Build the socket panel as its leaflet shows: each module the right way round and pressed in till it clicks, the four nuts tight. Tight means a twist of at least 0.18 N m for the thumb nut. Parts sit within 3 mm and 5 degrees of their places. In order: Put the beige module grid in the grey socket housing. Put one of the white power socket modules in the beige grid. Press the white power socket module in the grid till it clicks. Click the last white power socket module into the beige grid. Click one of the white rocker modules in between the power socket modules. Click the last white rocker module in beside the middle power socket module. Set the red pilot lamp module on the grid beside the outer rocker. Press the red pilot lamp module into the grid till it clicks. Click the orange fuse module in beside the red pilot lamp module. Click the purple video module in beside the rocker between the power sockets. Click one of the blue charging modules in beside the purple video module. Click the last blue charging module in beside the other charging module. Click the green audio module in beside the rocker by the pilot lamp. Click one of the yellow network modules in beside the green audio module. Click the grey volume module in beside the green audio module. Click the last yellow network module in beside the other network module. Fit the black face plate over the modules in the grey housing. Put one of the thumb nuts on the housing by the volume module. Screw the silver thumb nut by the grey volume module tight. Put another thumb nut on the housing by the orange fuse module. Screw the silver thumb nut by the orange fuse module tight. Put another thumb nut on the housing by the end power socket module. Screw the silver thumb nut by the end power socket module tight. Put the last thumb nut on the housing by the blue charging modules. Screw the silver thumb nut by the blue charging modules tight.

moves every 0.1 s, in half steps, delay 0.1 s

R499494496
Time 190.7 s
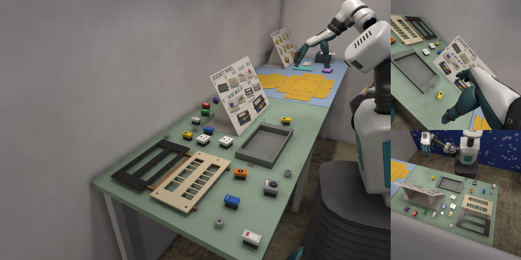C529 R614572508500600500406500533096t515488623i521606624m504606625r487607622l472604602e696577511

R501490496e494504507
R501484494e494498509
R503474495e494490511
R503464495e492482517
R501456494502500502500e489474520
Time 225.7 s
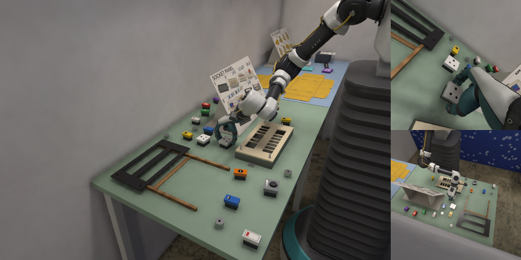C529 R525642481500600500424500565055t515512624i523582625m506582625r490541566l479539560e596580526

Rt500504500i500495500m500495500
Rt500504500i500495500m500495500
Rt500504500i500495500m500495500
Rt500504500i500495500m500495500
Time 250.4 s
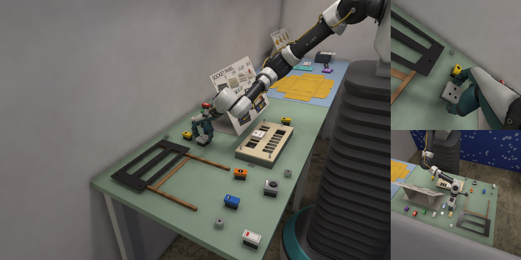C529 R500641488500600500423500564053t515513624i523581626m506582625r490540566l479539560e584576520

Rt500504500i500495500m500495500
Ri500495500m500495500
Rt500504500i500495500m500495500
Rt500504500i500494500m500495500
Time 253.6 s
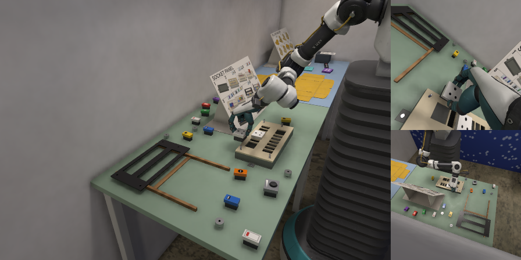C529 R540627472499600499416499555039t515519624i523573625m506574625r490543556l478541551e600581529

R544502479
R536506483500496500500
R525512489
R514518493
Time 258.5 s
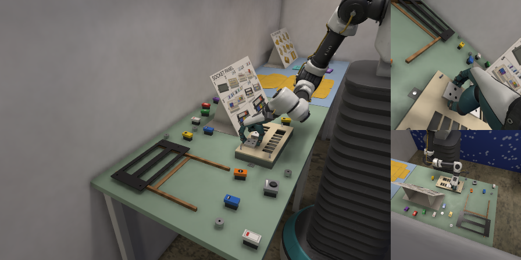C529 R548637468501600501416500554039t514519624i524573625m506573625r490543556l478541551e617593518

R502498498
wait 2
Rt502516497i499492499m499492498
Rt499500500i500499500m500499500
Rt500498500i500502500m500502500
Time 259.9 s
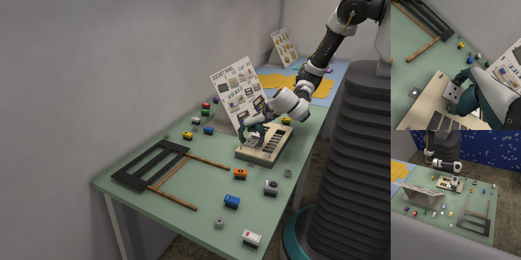C529 R549637468501600501416500554055t515512624i524582626m506581625r490541562l479539556e617593518

Rr500500502l500500502
Rr500500501l500500501
R500496498l500500501
R500488498
R500478498
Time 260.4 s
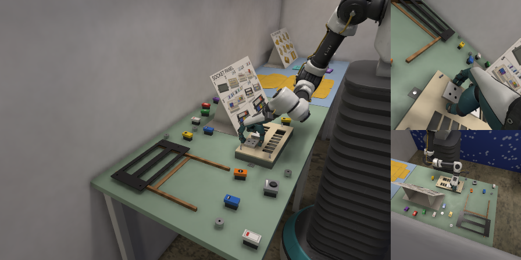C529 R548637468501600501416500554054t515512624i524581626m506581625r490540566l478539559e617592518

R500468498
R500464498
R498464498
R500468498
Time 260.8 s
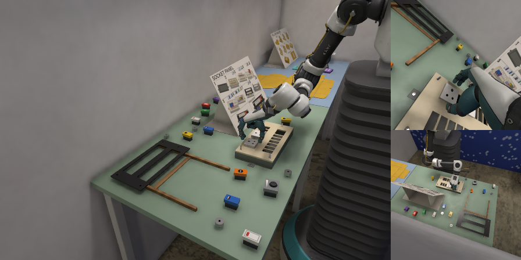C529 R548632468501600501416500554054t515512624i524581626m506581625r490540566l478539560e615591519

R500480498
hold
hold
hold
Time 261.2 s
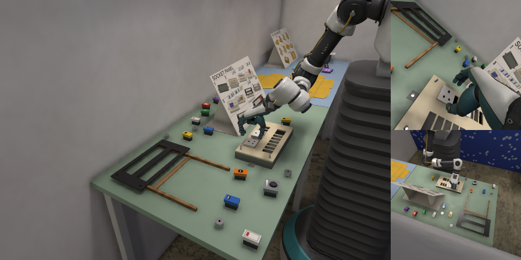C529 R548628468501600501416500554054t515512624i524581626m506581625r490540566l478539560e613590520

hold
hold
R501498496
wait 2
R500498498
hold
B501500500
B507502496
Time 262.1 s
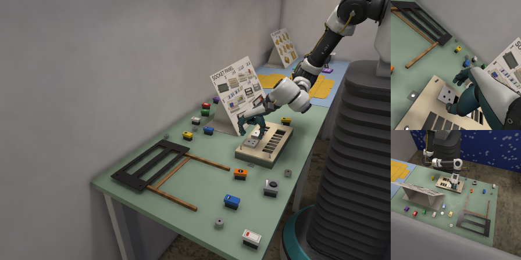C529 R548628468501600501416500554054t515512624i524581626m506581625r490540566l478539560e613591520

B519506489
B531510482
B538512479
B540512478
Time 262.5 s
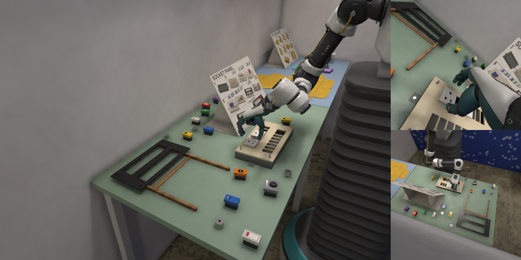C529 R547628465501600501417500556054t515512624i524581626m506581625r490540566l478539560e613591514

B535511481
B524507487
hold
hold
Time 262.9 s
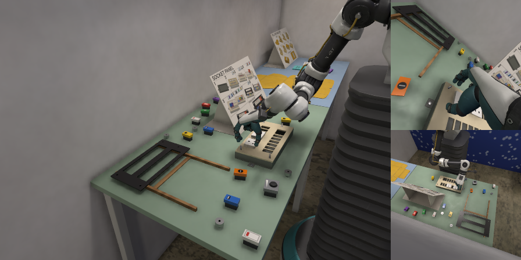C529 R542629455501600502420500560054t515512624i524581626m506581625r490540566l478539560e611591504

hold
hold
hold
hold
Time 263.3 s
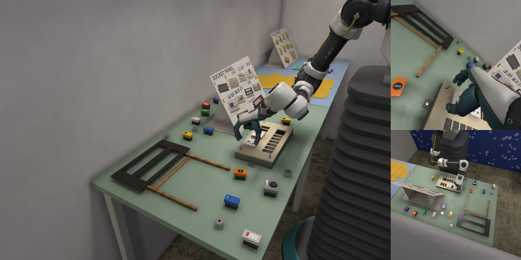C529 R542628458501600501420500560054t515512624i524581626m506581625r490540566l478539560e611590504

hold
hold
hold
R493496486t500496500i500504500m500504500
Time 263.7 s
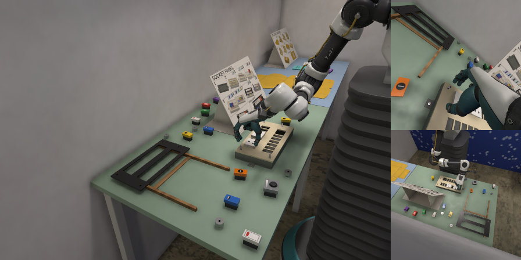C529 R542628456501600501420500560054t515512624i524581626m506581625r490540566l478539560e611591504

R484496470500498500500
R474498451
R468500442500496500500
R458496429500496502500
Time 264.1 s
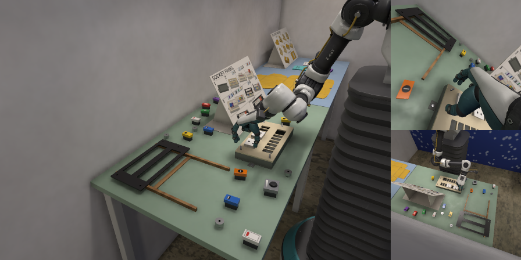C529 R539628452501600501420500560061t515509624i524585626m506585625r490540566l478539560e610593497

R454492422500496502500
R449492415498496502500
R449494415498494502500
R449494415
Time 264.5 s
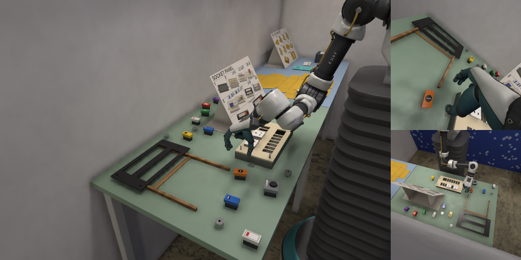C529 R530628438501600501418500558061t515509624i524585626m506585625r490540566l478539560e606597479

R453496416500494502500
R466496413
R481498408500496502500
R501500402498496502500
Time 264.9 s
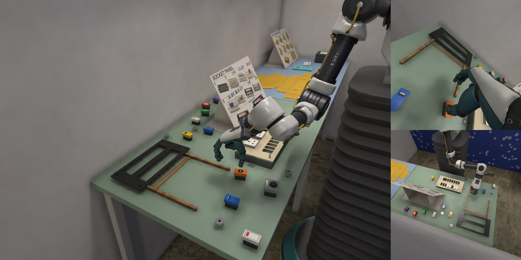C529 R521628422500600501416500555062t515509624i524585626m506585625r490540566l478539560e601596460

R512502400
R518502400
R516500399500498502500
R516500399
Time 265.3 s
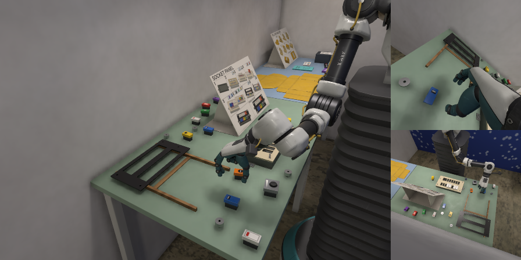C529 R522628402500600500415500553062t515508624i524585626m506585625r490540566l478539560e602593442

R516502401
R517502405500498500500
R516500411
R516500418498496500500
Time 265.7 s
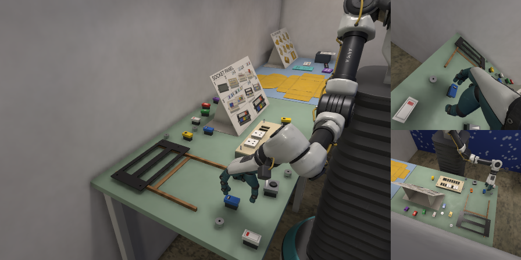C529 R524629383500600500415500552062t515508624i524585626m506585625r490540566l478539560e603586427

R514500425
R514502436
R511502443
R510510455
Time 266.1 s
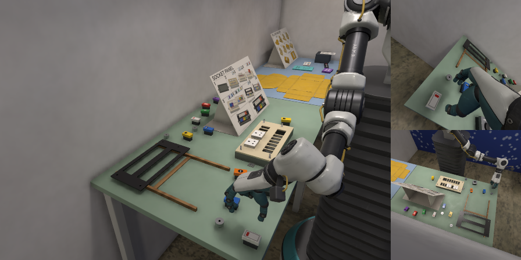C529 R526630368500600500414500551062t515508624i524585626m506585625r490540566l478539560e601577416

R507514467500498502500
R506518481
R504516491
R503510497
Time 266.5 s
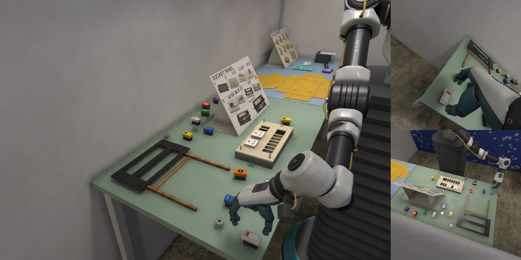C529 R527633361500600500414500550062t515508624i524585626m506585625r490540566l478539560e600571410

R502502500
hold
hold
hold
hold
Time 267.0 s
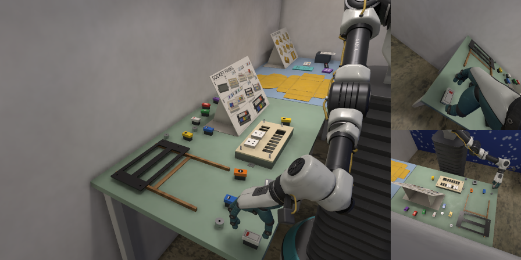C529 R527635360499600500413500550062t515508624i524585626m506585625r490540566l478539560e599570409

hold
R503494503
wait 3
R506506499
R509514498500502500500
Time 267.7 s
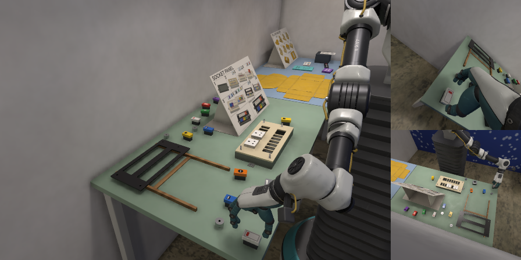C529 R527635361499600500413500550062t515508624i524585626m506585625r490540566l478539560e599571410

R509520498
R506516499
R504514501
R504512501
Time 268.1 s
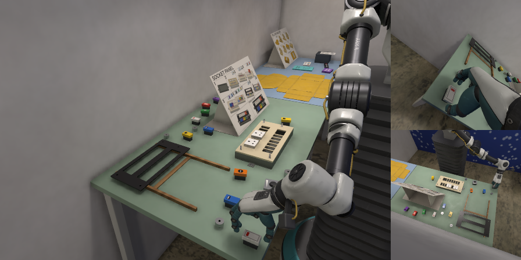C529 R528639360500600500414500551062t515508624i524585626m506585625r490540566l478539560e599569409

R504510501
R504508501
hold
hold
